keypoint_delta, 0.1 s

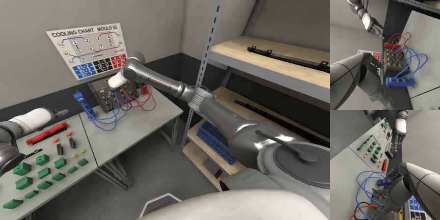R -261 397 510, -20 89 40, -89 0 -45, 74, tips 9 -10 133, 17 112 134, 6 47 80, -11 43 71. L -517 403 321, -44 70 56, -62 21 -76, 74, tips 9 10 133, 16 -112 134, 7 -47 81, -11 -43 71. Base. Camera 713, 0 72 69, 100 0 0

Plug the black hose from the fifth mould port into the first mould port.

R498503505497500497505500501t500501500i500500500m500500499r500500500 L498502504503500504498502497t500499500i500500500m500500500r500500501 B501500500
